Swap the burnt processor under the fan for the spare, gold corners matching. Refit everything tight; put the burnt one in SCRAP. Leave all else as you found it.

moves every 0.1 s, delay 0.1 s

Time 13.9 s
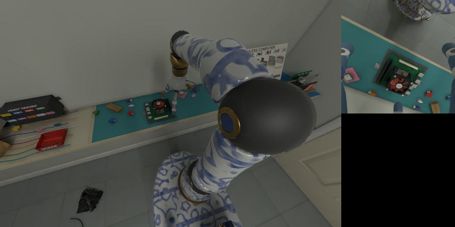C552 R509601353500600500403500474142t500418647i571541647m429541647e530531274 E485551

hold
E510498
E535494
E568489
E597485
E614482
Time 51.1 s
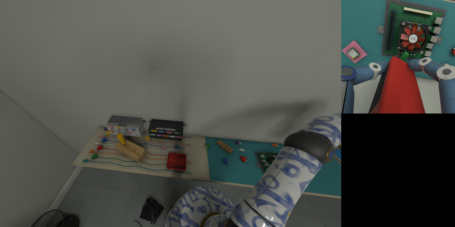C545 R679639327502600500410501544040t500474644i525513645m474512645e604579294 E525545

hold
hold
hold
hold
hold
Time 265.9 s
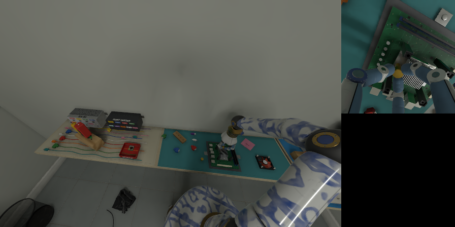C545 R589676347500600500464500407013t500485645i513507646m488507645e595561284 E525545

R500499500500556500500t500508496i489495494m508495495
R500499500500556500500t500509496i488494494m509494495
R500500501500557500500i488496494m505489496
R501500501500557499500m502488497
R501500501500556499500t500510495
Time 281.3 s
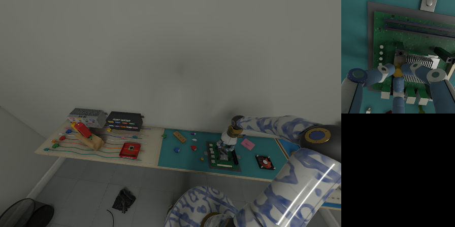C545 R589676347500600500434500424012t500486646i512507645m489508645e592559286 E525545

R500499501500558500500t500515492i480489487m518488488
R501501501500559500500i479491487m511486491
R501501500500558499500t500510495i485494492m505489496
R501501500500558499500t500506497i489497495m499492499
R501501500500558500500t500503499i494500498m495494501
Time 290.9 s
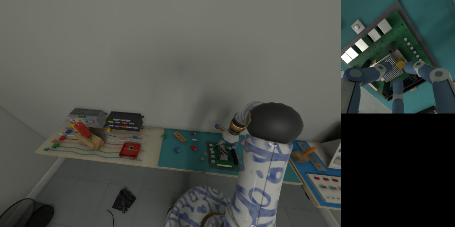C545 R587667345500600501594500535025t500479647i518510647m482510647e557548291 E525545

R454503479499471500500
R449508477500468500500
R450511477500468500500
R455513479499470500500
R465514484499476500500
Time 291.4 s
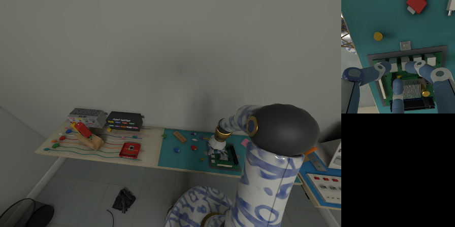C545 R564669335500600501565499576026t500479647i518511647m482510647e551544284 E525545

R477513489500483501500
R489508495500492501500
hold
R500500500
R500500500500500500500
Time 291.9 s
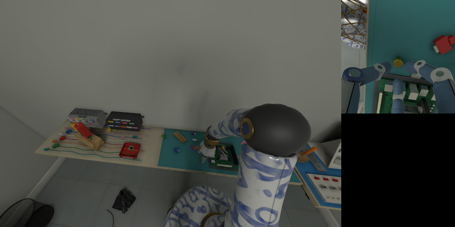C545 R553674330500600500543500590026t500479647i518511647m482510647e548544284 E525545

hold
R500501500
R500509500
R499517500
R499516500
R500511500
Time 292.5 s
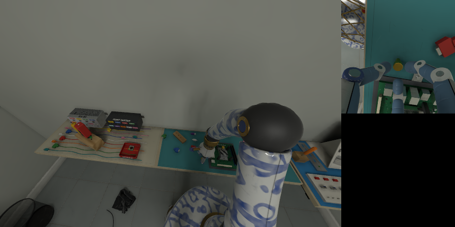C545 R552678330500600500542500591026t500479647i518511647m482510647e548546287 E525545

R500505499
hold
hold
R500500500
Rt500504500i497498500m504498500
Rt500506500i495497500m505497500
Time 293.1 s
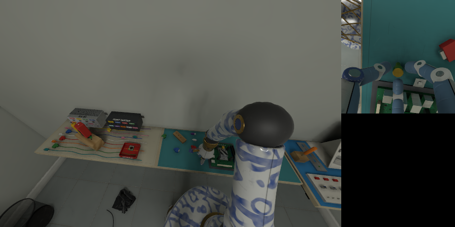C545 R552681330500600500543500591026t500479647i518511647m482510647e548547290 E525545

Rt500506500m506497500
Rt500503499i497498499m503498499
Rt500506497i493496496m508496496
Rt500508496i490494494m510494494
R500499500t500509496i489494494m511494494
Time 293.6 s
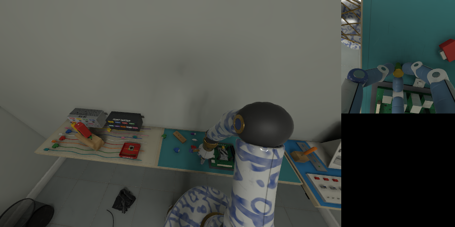C545 R552681330500600500543500591014t500485646i513508646m487507646e548547290 E525545

R500498500t500510495i488493493m513493493
R500494500500499500500t500510495i487493493
R501485500500497500500i487492493
R502476500500491500500m513492493
R508474500500475500500
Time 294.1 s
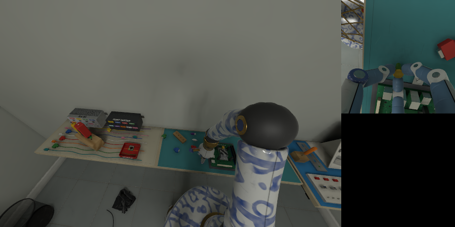C545 R552678330500600500541500591012t500486646i513508646m488507646e548546287 E525545

R515475500500459500500
R521478500499452500500
R524481500499451500500
R525483501499451500500
R526485500500451500500
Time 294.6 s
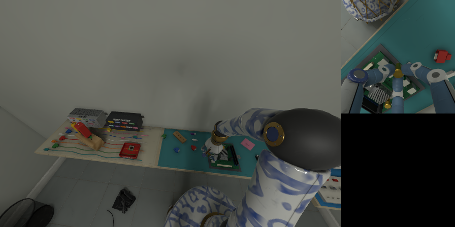C545 R561665330500600500470500596012t500486646i512507646m488507646e556540277 E525545

R528486500500451500500
R529488500500451500500
R529492501500451500500
R529495500499451500500
R529501501500451499500
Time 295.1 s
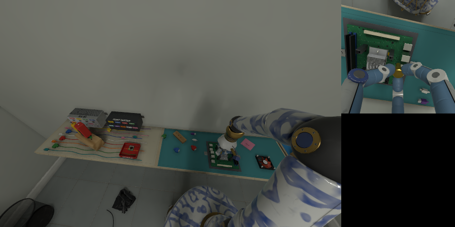C545 R576658330499600500406499534012t500486646i512507646m488507646e564540272 E525545

R527508500500452499500i488492493m514493492
R519518500500455500500
R511526500500461500500
R505528500500477500500
R501525500500492500500
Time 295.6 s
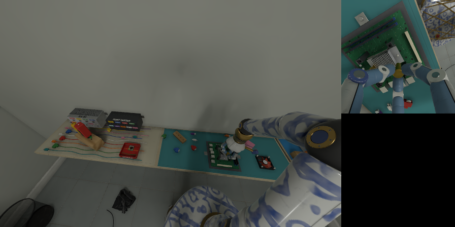C545 R588665330500600500413499451012t500486646i513507646m488507646e575544275 E525545

R499515500
hold
hold
hold
R500501500501487500500
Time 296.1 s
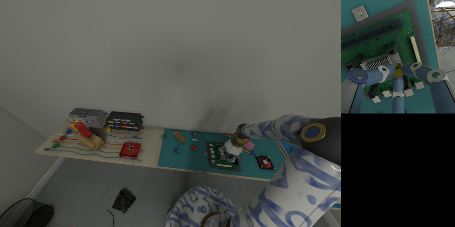C545 R588672330500600500417499445012t500486646i513507646m488507646e578547279 E525545

R499503500501473500500
R499503500500468500500
R500503501500468500500
R500502500500469500500
R500502500500471500500e512505496
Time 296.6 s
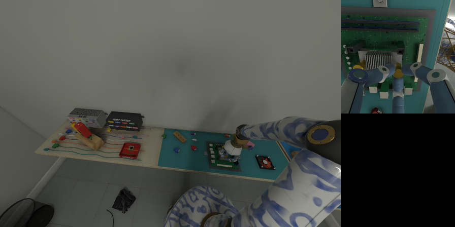C545 R588674331500600500448500414012t500486646i513507646m488507646e582549278 E525545

R500501500500482500500e512504496
R500501500500494500500
Re505502498
Ri489491494
R501500499
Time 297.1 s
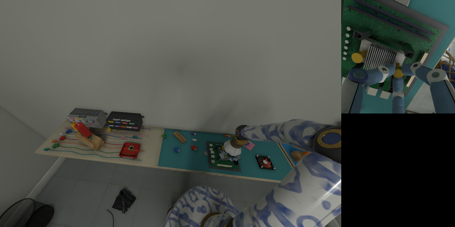C545 R588675331500600500474500403012t500486646i513507646m488507646e587550276 E525545

hold
R500501500
R500502500500504500500
R500501500500524500500i487492493m513493493
R500500500500547500500
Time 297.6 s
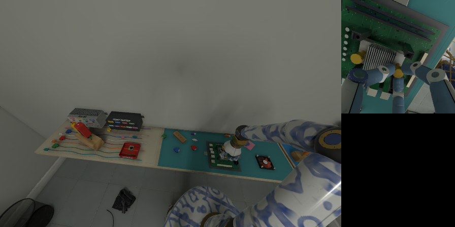C545 R588675330500600500472500404012t500486646i513507646m488507646e587551277 E525545

R500500500500557499500
R500500500500559499500
R500500500500559500500
R501500500500559500500
R501500500500559500500i487494493m512492493
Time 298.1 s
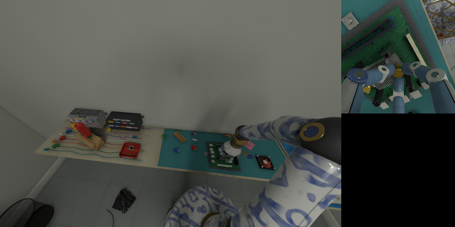C545 R588675331500600500404500472012t500486646i513506646m489507646e579548280 E525545

R500500500500559500500
R501500500500559500500
R501500500500559500500
R501500500500558499500
R500500499500558499500
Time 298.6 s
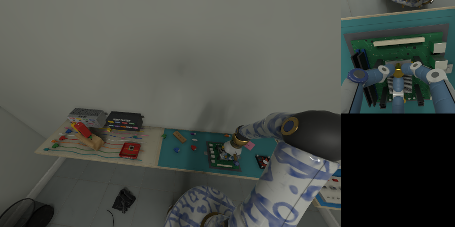C545 R588675331500600500433500575012t500486646i513506646m488507646e571547284 E525545

R500500499500559500500
R500500499500559500500
R500500499500559500500
R500500499500559500500
R500500499500559500500
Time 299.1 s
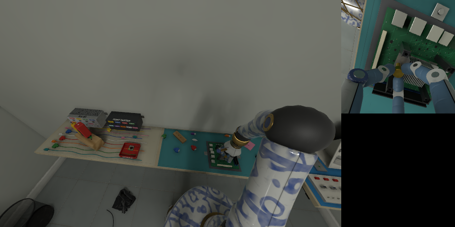C545 R588675330500600500548500588012t500486646i513507646m488507646e562548288 E525545

R500500499500558500500
R500501499500558500500i486494492m509489493
R500500499500559500500
R499500499500559500500
R499500499500559500500
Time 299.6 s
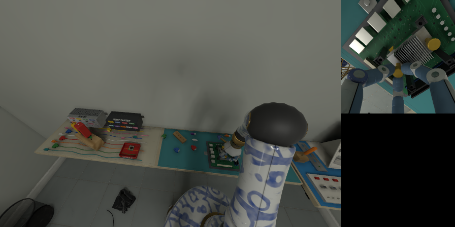C545 R588675330500600500600500507012t500486646i513506646m488506646e555549291 E525545

R499500499500559500500t500511495i486494493m511492493e480506510
R499501499499559500500
R499501499499558500500
R499501499500558500500
R499501499500559500500
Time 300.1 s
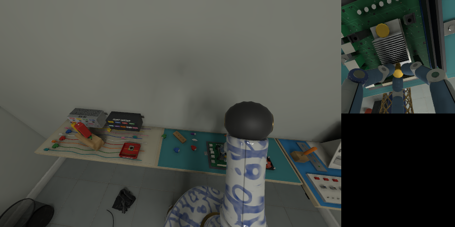C545 R588676330500600500550500414012t500485646i513507646m488506646e545552296 E525545

R499501499499555500500
R499502500500534500500i485497493
R499501500500512500500
hold
Rt500510495i487495493m510492494
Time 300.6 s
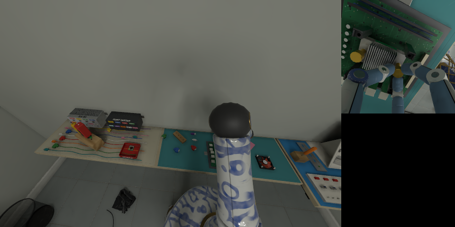C545 R588675331501600500477500403012t500486646i513507646m488506646e538556300 E525545

Rt500508497i490496496m508494496
R499500499t500503499i497499499m503498499
Rt500499500i501500500m499500500
Rt500499500i501501500m499501500
Rt500498499i501501499m498501499
Ri501502500
Rt500498499m497502500
Rt500499500i501501500
R500499500500496500500m496502501
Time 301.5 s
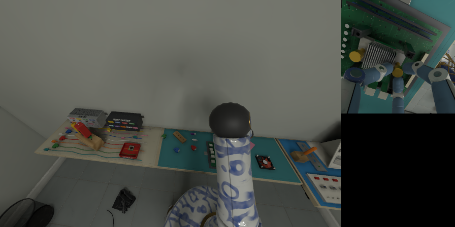C545 R588675330500600500478500402018t500482646i515508646m487508645e538556299 E525545

R500498500500477500500
R500496500500456500500
R501495500500446500500
R501495499500445500500
R501497500501445501500i500501500
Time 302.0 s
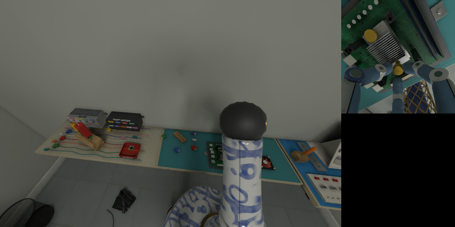C545 R588674330500600500542499409021t500481646i516509646m484509646e543552296 E525545

R501499500500444501500
R501499500500445500500
R500499500500445500500
R500500500500445500500
R501500500501445500500i501500500
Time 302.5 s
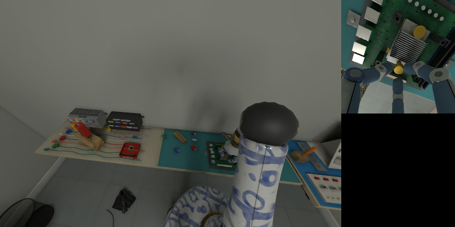C545 R588673330500600500600500502021t500481646i516509646m484509646e554548291 E525545

R501500500500444501500
R501499500500444501500
R501500501500445500500
R500500500500445500500
R500500500500445500500
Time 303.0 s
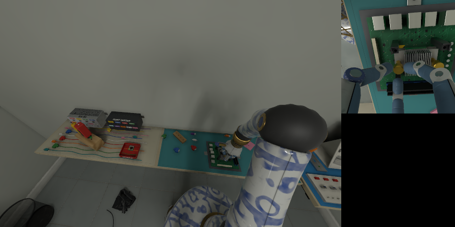C545 R588674330500600500547500588022t500481646i517509646m484509646e562547287 E525545

R500500501500445500500
R500499501500445500500
R500499500500445500500e510500495
R500500500500445500500
R499500500500445500500
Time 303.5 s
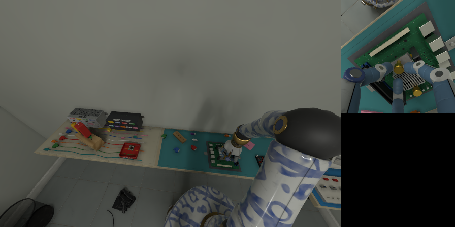C545 R588673331500600500457500590022t500481646i517509646m484509646e567546284 E525545

R500500500499444500500
R500500500499444500500
R499500500500445500500
R499500500500445501500
R500501499500445500500
